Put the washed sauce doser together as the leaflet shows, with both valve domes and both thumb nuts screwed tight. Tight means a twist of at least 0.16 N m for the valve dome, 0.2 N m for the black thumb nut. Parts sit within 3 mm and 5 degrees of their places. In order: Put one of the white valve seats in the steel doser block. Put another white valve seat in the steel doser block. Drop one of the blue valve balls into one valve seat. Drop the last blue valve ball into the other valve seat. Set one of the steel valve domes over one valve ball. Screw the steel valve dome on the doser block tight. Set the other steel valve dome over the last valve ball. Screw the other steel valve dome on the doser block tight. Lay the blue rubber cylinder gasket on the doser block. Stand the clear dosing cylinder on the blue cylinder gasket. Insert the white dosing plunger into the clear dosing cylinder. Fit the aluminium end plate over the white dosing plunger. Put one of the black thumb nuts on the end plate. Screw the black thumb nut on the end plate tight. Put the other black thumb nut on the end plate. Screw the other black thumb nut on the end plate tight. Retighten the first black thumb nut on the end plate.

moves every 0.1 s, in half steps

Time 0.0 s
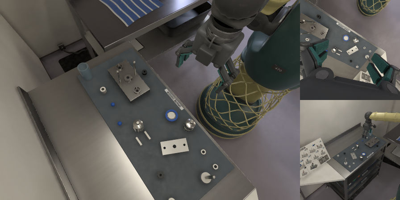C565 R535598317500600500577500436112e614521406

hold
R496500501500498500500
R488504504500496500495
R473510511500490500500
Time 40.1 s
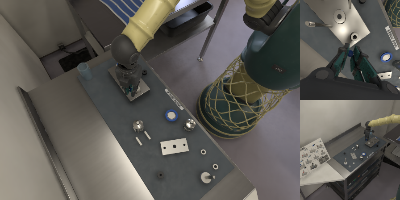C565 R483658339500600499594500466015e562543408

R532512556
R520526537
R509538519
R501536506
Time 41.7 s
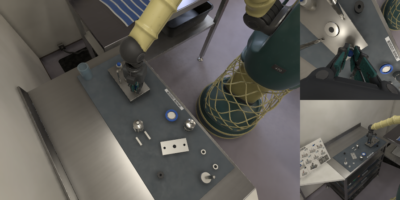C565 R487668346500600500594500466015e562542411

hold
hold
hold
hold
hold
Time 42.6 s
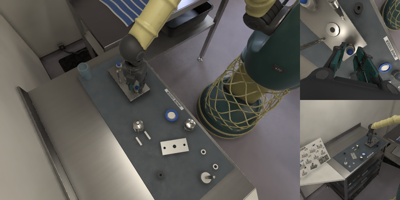C565 R487665347500600500594500466032e563541412

R502446488500490500500
R503448471500482500506
R502466461500474500500
R502488453500468500503
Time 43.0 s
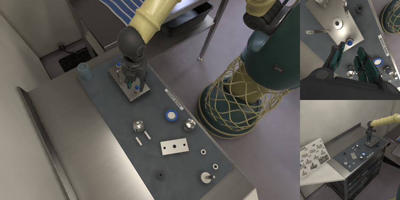C565 R487654342500600500597500478038e565539413

R502498451500464500500
R502500451500464500503
R504500451500466500500
R504500451500466500503
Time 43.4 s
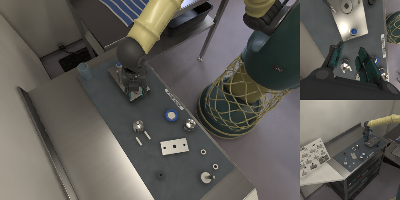C565 R487654331500600500600500504044e560543410

R504498451500466500500
R504498453500466500503
R507498454498466500500
R506500452498464500503
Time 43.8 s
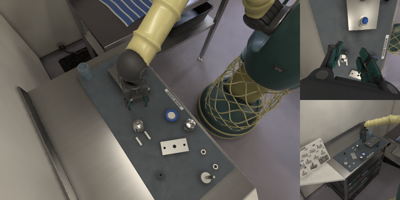C565 R488654321500600500596500529050e556547407

R504500453500464500500
R502502453500466500503
R502506453498466500500
R505512457498466500500
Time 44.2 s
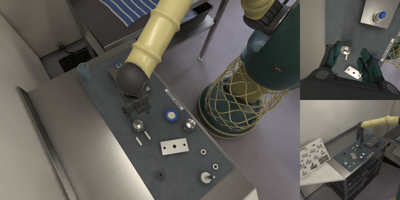C565 R489655310500600500585500553057e553552402

R502530465500468500500
R500550476500472500500
R500564488498478500500
R502566498498484500500
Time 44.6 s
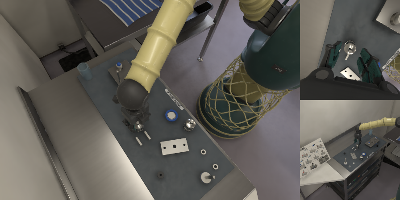C565 R489662305500600501573499569057e548558398

R502560500500486500500
R502552500500488500500
R500536500500492500500
R500522502498496500500
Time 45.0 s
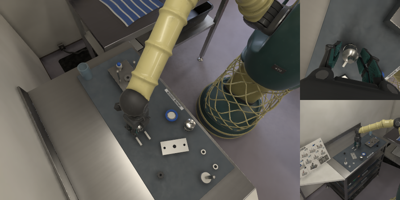C565 R489675305500600501565499576057e544563396

R500508500
hold
hold
hold
R502500500500500500492
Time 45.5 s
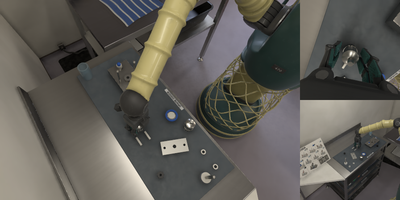C565 R489677305500600500564500576057e544563396

R504500499
hold
hold
hold
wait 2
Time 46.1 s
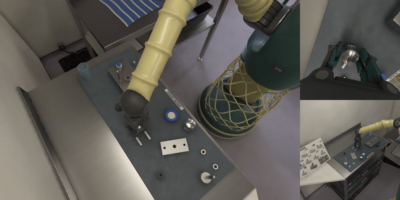C565 R489677305500600500564500576049e544563396

R502500500500500500460
R502500500500500500460
R500500500500500500460
R500500500500500500490
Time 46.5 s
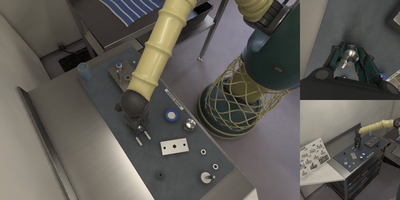C565 R489677305500600500564500576038e544563396

R500500500500500500490
R500500500500500500490
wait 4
R502492498
R502482498
R502462500
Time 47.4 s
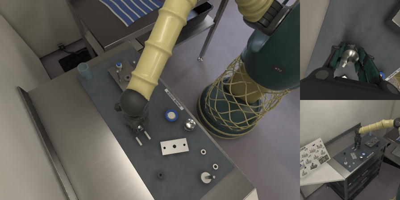C565 R489675305500600500564500576038e544563397

R502446502
R502432502
R500428502
R495428505502498500500
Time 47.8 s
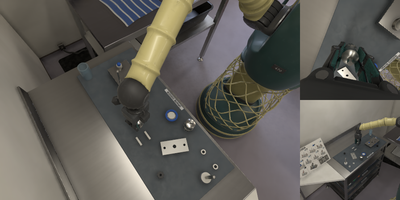C565 R489661305500600500564500577038e547558400

R488434510502494500500
R474452525500488500500
R458474541500482500500
R447490549500480500500
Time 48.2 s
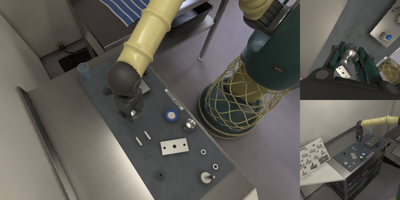C565 R482652312500600500556500583038e546557406

R445496550500480500500e469520544
R449498549500478502500
R451498549500478502500
R451498549500478500500
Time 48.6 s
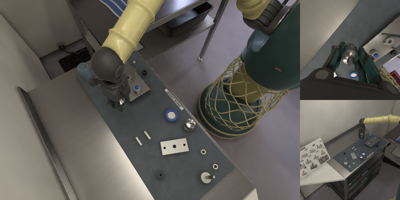C565 R471652322500600500542500591038e540561415

R449498549500478500500
R447500549500478500500
R450498551500478500500
R449496549500478502500
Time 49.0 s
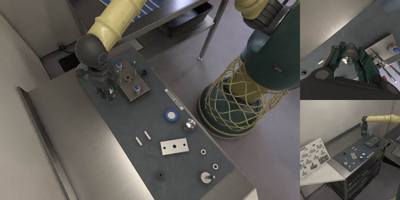C565 R459652333501600499526500597038e535566422

R451494547500480502500
R449496547502480500500
R449498549502478500500
R450498551500478502500
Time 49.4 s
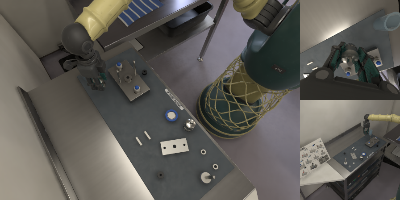C565 R448652344501600500510500599038e530570428

R450496551500478502500
R454496550500478500500
R458498550500478500500
R487500553500478502500e492510548
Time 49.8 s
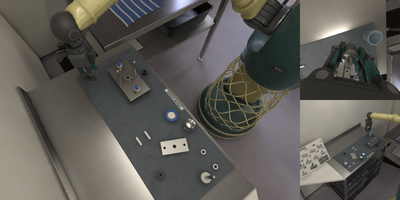C565 R438652355500600500494500600038e527575433

R519498554500478502500
R545494551500482500500
R556494545500484500500
R560498543502484500500
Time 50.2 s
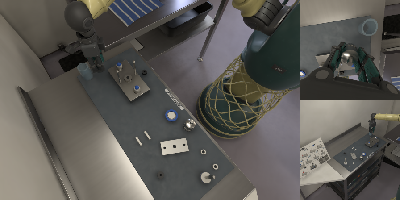C565 R446652365499600500481500598038e529573449

R560498545502486498500
R560496545500486498500
R562500542500486498500e518498574
R555516537502488498500e513506565
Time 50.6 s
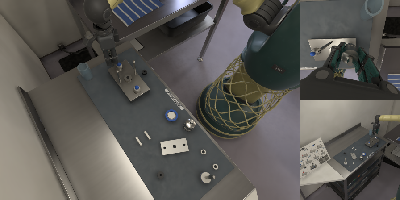C565 R458653374499600499470500595038e534571465

R543534529502490498500
R523546514
R507546503500498500500
R500536498
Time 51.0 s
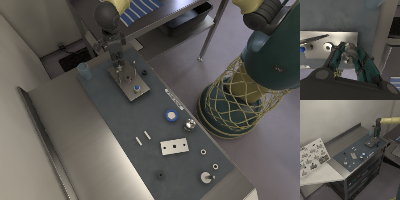C565 R464663378500600500466500594038e534573471

R502522498
R504508499
hold
hold
hold
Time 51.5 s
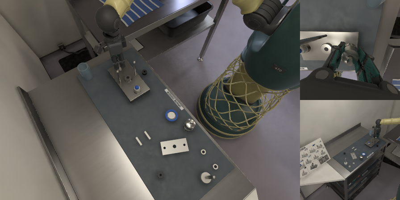C565 R464665378500600500466500594038e533574471

R502498500
R502502500
R502502500
R502502500
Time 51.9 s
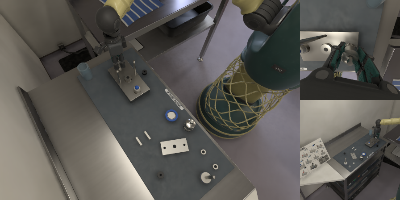C565 R464666378500600500466500594038e533574471

R502502500
R504504499
R504504497
R502506498
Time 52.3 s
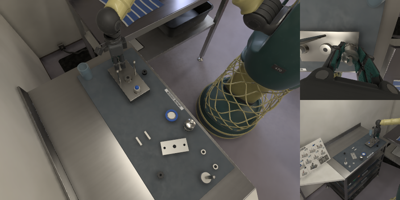C565 R464667378500600500466500594038e533575471

hold
R502498498
hold
hold
R502500498
R502502498
R502504498
R502506498
hold
R502508498
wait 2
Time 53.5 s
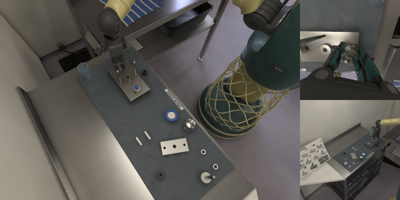C565 R464667378500600500466500594038e532575471

R502506498500538500500
R502506498500578500500e512474478
R502506498500594500500
R502506498500594500500
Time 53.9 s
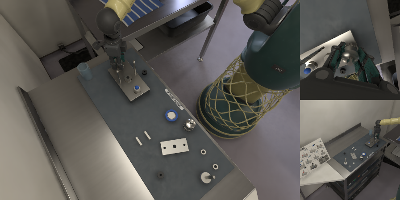C565 R464667378500600500519500598038e535570467

R502506498500594500500
R502506498500588500500
R502506498500556500500
hold
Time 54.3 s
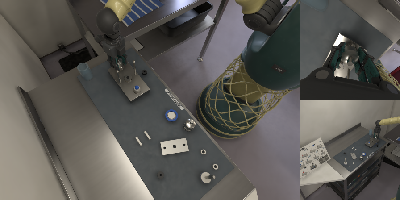C565 R464667378500600500564500577038e539562459

hold
hold
R502506500500540500500e505488483
R502506500500578500500
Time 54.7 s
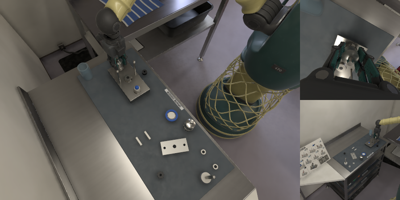C565 R464667378500600500578500563038e540561458

R502506498500592500500
R504506497502594500500
R502506498502596500500e526466439
R502506500502588500500
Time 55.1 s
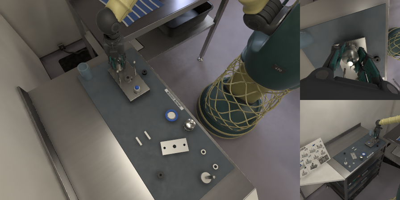C565 R464667378500600499600500499038e545553447

R502506500502556500500
R502506500502522500500
hold
hold
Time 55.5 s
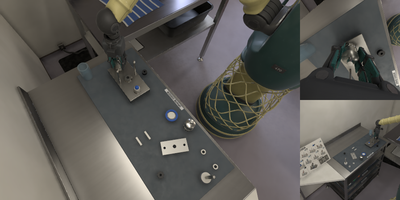C565 R464668378500600499598500483038e547551442

R504506499502534500500
R504506497502568500500
R504506497502582500500
R504506497502582500500
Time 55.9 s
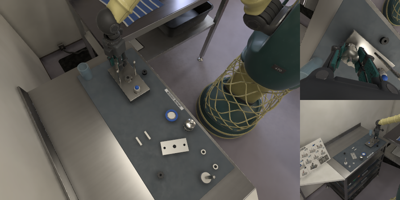C565 R464668378500600500580500440038e551547433

R504506499502582498500
R504506499500582498500
R504504497500582498500
R504504497502578498500
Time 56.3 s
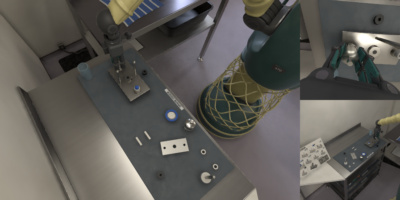C565 R464668378499600500532500405038e556544420

R504504497500550498500
hold
hold
R504504497500534498500e504502477
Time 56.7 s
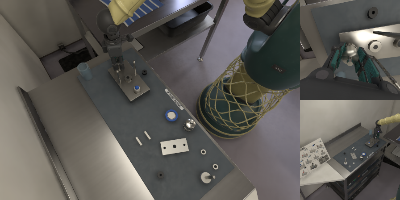C565 R464668378500600500515500401038e558544414

R504504497500568498500
R503504495500582498500
R503504495500584498500
R504504497500584500500
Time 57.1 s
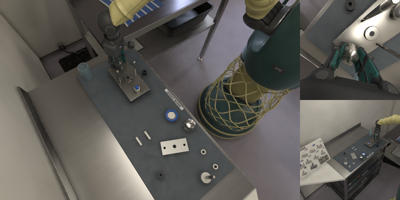C565 R464668378500600500457500410038e562544402

R504504497500582500500
R504502497500582500500
R504502497500578500500
R504502497500548500500
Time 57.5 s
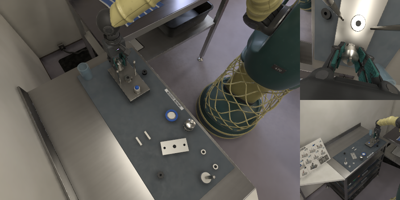C565 R464668378500600500415500447038e566547389

R504502497500518500500
hold
hold
R503502495500534500500
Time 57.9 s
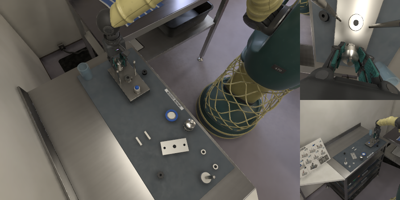C565 R464668378500600500412500452038e567547387

R503504495500568500500
R503504495500582500500
R504504497500582500500
R504504497500582500500
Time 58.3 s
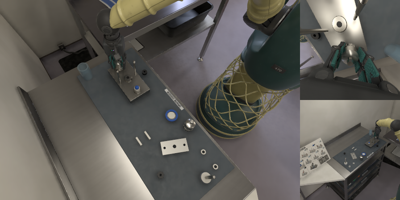C565 R464668378500600500400500510038e569552376

R504504497500582500500
R504504497500582500500
R504502497500578500500
R504502497500550500500
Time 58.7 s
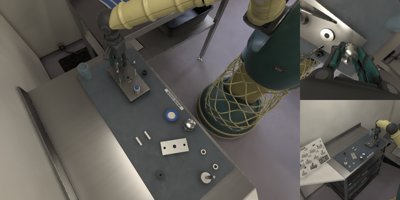C565 R464668378500600500418500558038e572558365

hold
hold
hold
R502502498500500500515
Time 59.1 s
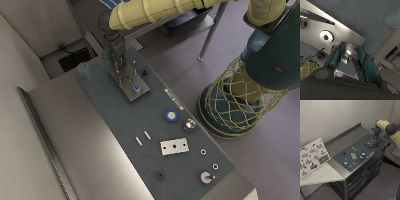C565 R464668378500600500423500564039e572559363

R502500498500500500514
hold
R500498502
hold
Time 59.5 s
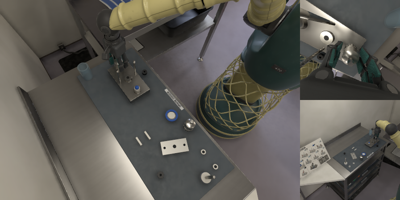C565 R464668378500600500423500564052e572559363

hold
hold
hold
R500500500500484500500
R500500500500464500500
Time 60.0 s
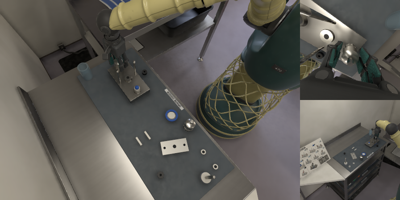C565 R464668378500600500418500557052e572559364

R502498500500436500500
R502498500500412500500
R502498500500402500500
R500500500500400500500
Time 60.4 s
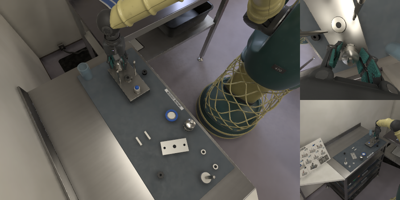C565 R464668378500600500400500506052e570552375

R500498498500398500500
R500498498500398500500
R502498500500398500500
R502498502500398500500
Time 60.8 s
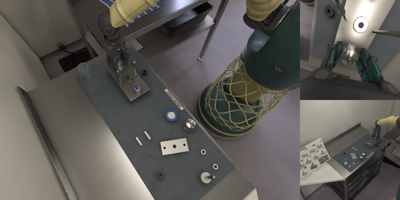C565 R464668378500600500431500428052e565546391

R502498500500398500500
R500500500500398500500
R500500500500400500500
R500498500500400500500
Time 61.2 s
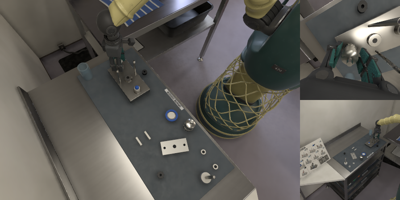C565 R464668378500600500500500400052e560544408

R500498500500398498500
R500498500500398498500
R500500500500400500500
R502500500500400500500
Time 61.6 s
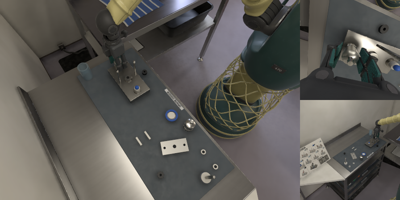C565 R464668378500600500562500421052e554546425

R504500499500398500500
R502498500498398500500
R502500500498398500500e467532581
R502498500500398500500
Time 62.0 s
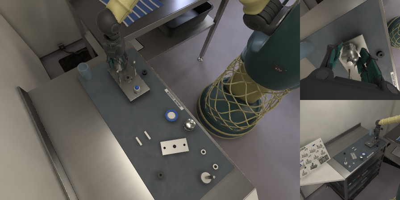C565 R464668378500600500600500496052e547551442

R502500500500400500500
R502500498500400500500
R502500500500398500500
R500500500500398500500e469546560
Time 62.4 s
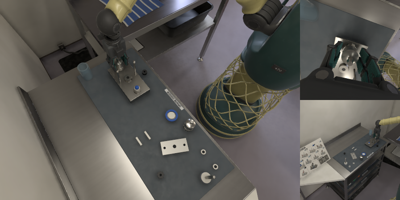C565 R464668378500600500575500567052e541559455

R500500500500398500500
R500498500500398500500
R502498500500398500500
R502500500500400500500e477548542
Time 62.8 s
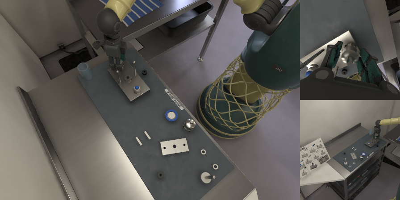C565 R464668378500600500508500600052e535569466

R502500500500400500500
R502500498500402500500
R502498498500424500500
R502498498500452500500
